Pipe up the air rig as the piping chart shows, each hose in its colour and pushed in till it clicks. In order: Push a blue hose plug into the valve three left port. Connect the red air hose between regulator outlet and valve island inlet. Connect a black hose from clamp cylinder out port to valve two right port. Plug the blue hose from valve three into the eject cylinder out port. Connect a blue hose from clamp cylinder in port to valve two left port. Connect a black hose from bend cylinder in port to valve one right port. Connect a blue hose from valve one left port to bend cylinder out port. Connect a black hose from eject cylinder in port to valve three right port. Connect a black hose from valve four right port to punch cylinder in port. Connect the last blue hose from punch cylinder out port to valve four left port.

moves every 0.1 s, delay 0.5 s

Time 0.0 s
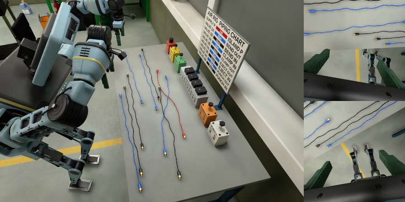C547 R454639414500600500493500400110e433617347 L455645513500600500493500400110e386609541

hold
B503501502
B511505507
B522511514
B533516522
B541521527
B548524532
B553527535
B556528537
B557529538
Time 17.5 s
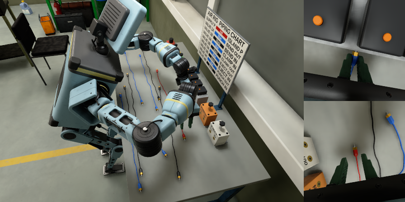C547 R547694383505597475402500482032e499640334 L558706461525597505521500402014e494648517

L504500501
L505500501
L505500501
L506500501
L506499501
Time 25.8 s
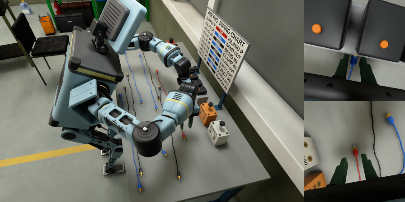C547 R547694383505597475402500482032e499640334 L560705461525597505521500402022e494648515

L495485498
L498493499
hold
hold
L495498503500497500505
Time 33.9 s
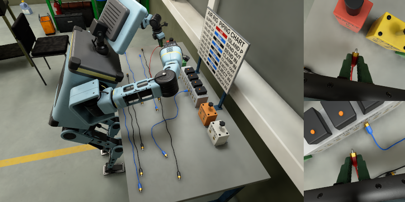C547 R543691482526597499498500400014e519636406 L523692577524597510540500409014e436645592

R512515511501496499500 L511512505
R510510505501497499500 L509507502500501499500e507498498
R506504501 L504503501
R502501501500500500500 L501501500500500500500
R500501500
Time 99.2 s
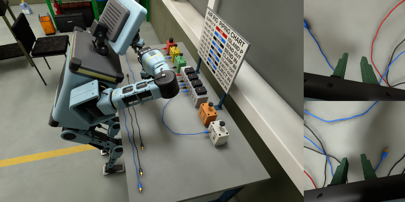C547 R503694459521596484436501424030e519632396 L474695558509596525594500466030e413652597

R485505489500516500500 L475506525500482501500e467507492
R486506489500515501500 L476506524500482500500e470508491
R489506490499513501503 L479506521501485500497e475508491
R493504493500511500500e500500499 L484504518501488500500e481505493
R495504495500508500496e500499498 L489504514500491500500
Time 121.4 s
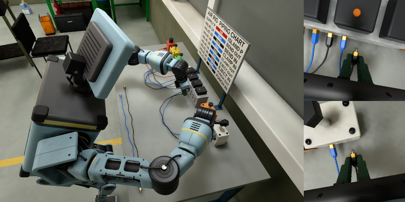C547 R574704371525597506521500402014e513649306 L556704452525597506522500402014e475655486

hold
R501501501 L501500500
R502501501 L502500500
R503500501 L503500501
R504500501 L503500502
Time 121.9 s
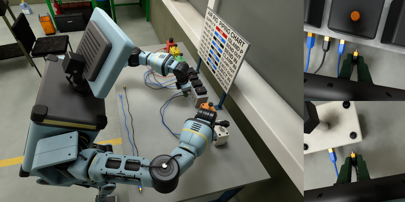C547 R575706371526597506522500402014e513650307 L557706452525597506522500402014e475656486

R504500502 L503500502
R504500502 L503500501
R505500502 L504500501
R505500501 L505500502
R505500501 L505500502
R506501502 L505500502
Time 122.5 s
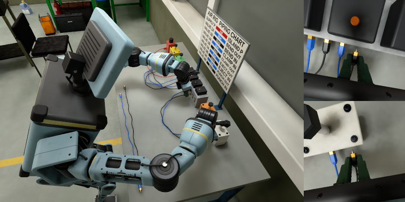C547 R577706371525597506521500402014e514650309 L559706453525597506522500402014e476656484

R507501502 L506500502
R508501502 L508500503
R510501502 L509500502500500499500
R510501502 L510500502
R509501502 L509500502
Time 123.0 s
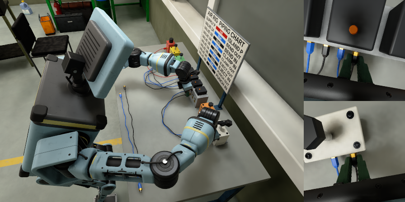C547 R579706372525597506522500402014e514650312 L560706453525597506522500402014e477656482

R510501502 L509500502
R511501502
L510500502
R512501502
hold
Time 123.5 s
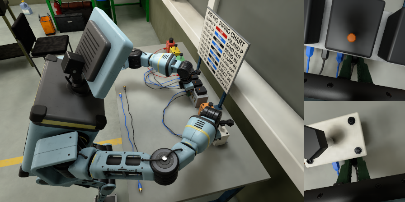C547 R580706373524597505522500402014e514651314 L562706454524597506522501402014e478656480

hold
R511501502 L509500502
R509501502 L507500502
R507501501 L506500502
R505501501 L504500501
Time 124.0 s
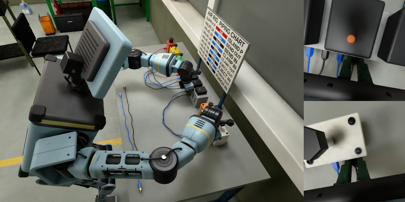C547 R580706373523597505522500402014e514651315 L562706454523597506522501402014e479656479

R502501501 L502500501
R500501500 L500500500
R499500500 L499500500
R498500500 L498500500
hold
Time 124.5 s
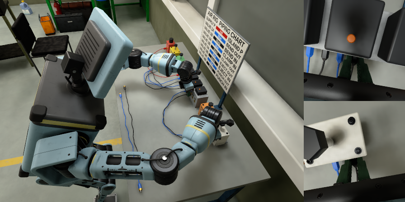C547 R580706373524597505522500402014e514651314 L562706454524597506522501402014e478656481

hold
R498500500500500501514 L498500500500500501515
R498500500500500501507 L497500500500500501507
hold
hold
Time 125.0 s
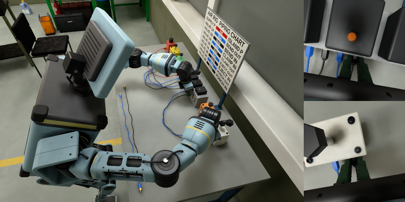C547 R580706373526596506521500402014e514650312 L562706454526596506522500402014e477656482

hold
hold
R499493499 L499492499
R496485498 L496484498
R488480496500501500500 L488480499500499500500
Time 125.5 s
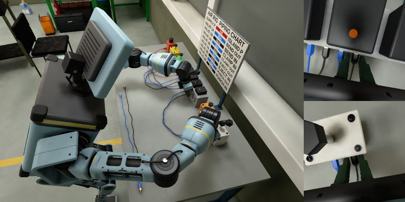C547 R579706373525597506522500402021e514651312 L561706454525597506522500402021e477656482

R479480494500503500500 L479480501500497500500
R470483490500509500500 L468485504500492500500e484491526
R462488487500513500500 L460492506500487500500e479493530
R460494486500516500500 L457495506500485500500e480497527
R461496486500517500505 L458495505499484500504e481496523
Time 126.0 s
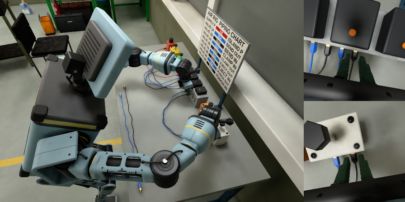C547 R577701372525597506521500402021e514648309 L558700453525597506522500403021e476654484

R463500485499517501500 L457499506499483501500
R466498485500517501500 L458498506500482501500
R467501486500517501500 L460500507500482501500
R469500486500517501500 L462500507500483501500
R471500487500517501500 L464500507500483501500
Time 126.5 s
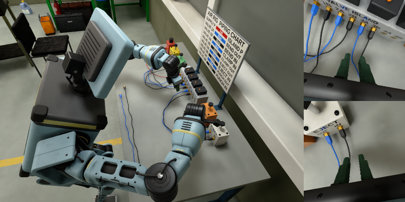C547 R555694364527596499494500400026e510643295 L535694456524596512547500412025e466651499

R471501487500518501500 L465500507500482501505e485498513
R472501487500518501504 L465501508499482501500e485498512
R473500487499517501500e496498492 L466501509500483501500e484500512
R474500488499517500500e496495493 L467500509500483501500e484497511
R474502488500517500500 L469501510500483500500e482490511
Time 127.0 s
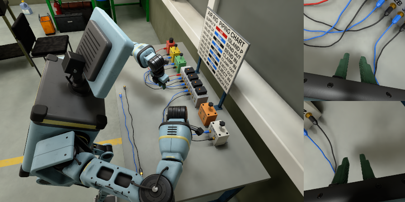C547 R540694357525597492465501406026e506642287 L516694460519596519571500429025e457651508

R474503487500517501500 L470504510500483501500e483493510
R476500488500517500500 L471501510500483500504e483496509
R478502489500517500500 L472502510500483500500
R479503490500517501500 L473503511500483501500
R480504491500517501505 L475504512500483501500
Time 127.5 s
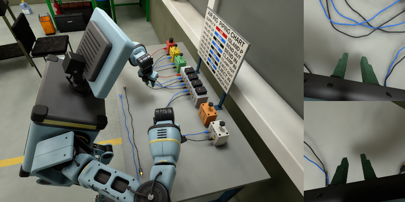C547 R525695350520597484437500423030e504641283 L498695465512596524590500456030e447649515

R482504491500516500500 L477504513500483500500
R483504491500517500500 L478504513500483500500
R484504491500517501497 L480504512500483501503
R488505492500514501500 L484505511500485501500
R492504493499511500500 L488505509500489500495
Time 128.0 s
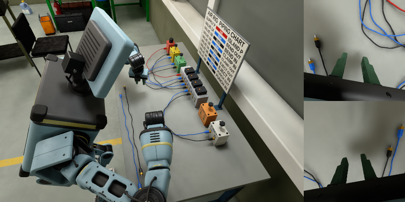C547 R511696344513597478413501450035e502641279 L482696472503596526600500491034e437649520

R495503495499509500500 L492503506500492500500
R497502497500506500500 L495502504500494500500
L498501502
R499500500
hold
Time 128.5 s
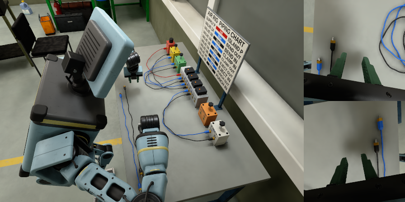C547 R505698340507597475404500473032e501643276 L473698477496597526599500516032e428651524

hold
L500500500 B499500500
B490500500
R500500500 B476500500
B466500500
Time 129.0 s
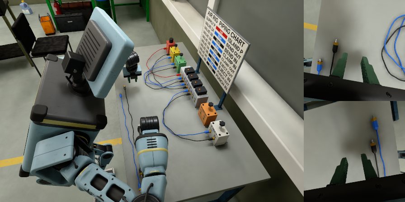C547 R504699339506597475402500478032e500643276 L472699478495597526598500521032e426651524

B466500501
B476500501
hold
hold
hold
hold
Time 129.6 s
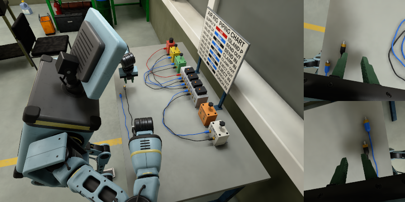C547 R493699337506597475402500478032e488643273 L461699476495597526598500521032e414651521

hold
hold
hold
R501506498500500500496 L501506502500500500503
R501512496500500500493 L500512503500500500496
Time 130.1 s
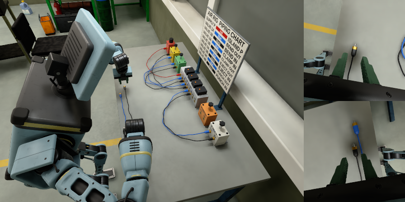C547 R490699336506597475402500478032e486643273 L457699475494597525598500522032e412651521

R502517495 L500516504
R502521495500499500500 L501519504
R501523496 L501522503
R500522498 L500522501
R502517500 L500517500500499500500
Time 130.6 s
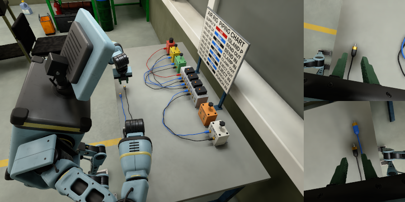C547 R490701335506597475402500478025e486644272 L457702476494597526598500522030e411652521

R504511501500500500503 L499512500
R503505501 L499506500
R501502501500500500496 L500502500
hold
hold
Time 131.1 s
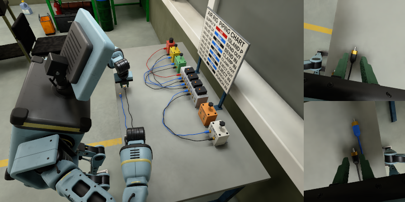C547 R491712334506597475403500477025e486651271 L457712477494596526598500522028e410657521

R500502500501500500472 L500500500500500500472
hold
hold
hold
hold
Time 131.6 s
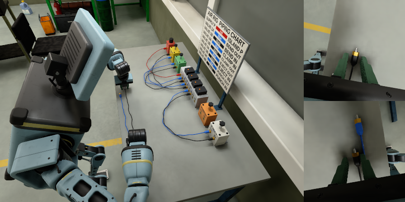C547 R492713334506596474403500477028e486651271 L457714477494597525597500522028e410657521

hold
hold
L501500500
L502500501
hold
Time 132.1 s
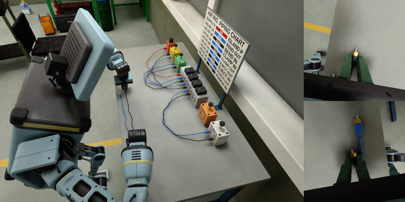C547 R491713334505597475403499477014e486651271 L457714477494597525597500522014e410657521

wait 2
R504483503500497499500 L503480497500503500500
R506465505500494499500e501479503 L507462495500507500500
R505460507500489500500 L508459495500512500500e507482498
R504466508500486500500 L507466495500514500500e506483498
R503481506500490500500 L505480497500510500500
R501495502
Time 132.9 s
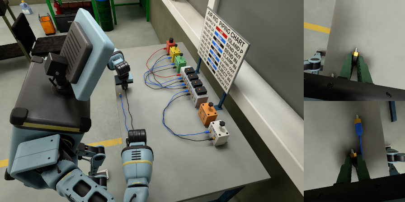C547 R492711334506597475403500475014e486650271 L458711477495597526598500521014e411656521

hold
hold
hold
hold
hold
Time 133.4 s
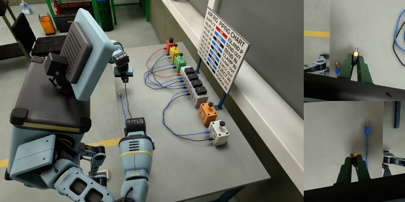C547 R494697337510597477409500459014e486642273 L461696475499597526600500503014e413650520

B508501500
B522504500
R503501501 B536507499
B542508499
L502501501 B538507499
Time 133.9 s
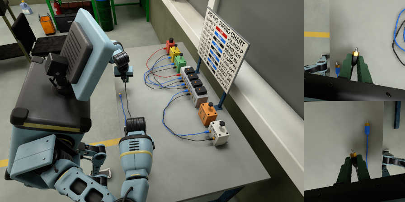C547 R494697337510597477409500459014e486642273 L461696475499597526600500503014e413650520

B524505500
hold
hold
hold
hold
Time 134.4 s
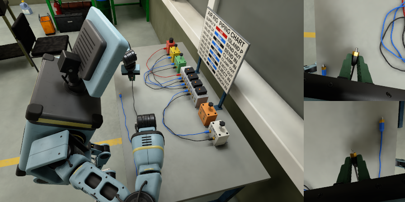C547 R509697344510597476408500460014e502642280 L476697481499597526600500503014e430650527

hold
hold
hold
hold
hold
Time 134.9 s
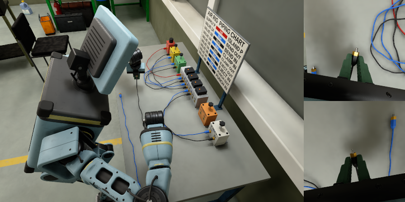C547 R511697345511597477409500460014e504642281 L479696482500597526600500503014e431650528

hold
hold
hold
hold
hold
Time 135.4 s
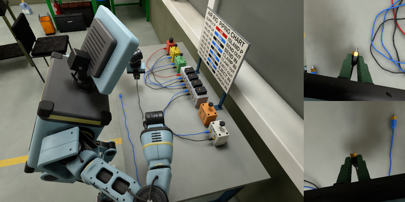C547 R512697345510597477409500460014e504642281 L479696482499597526600500503014e432650528

hold
hold
hold
hold
hold
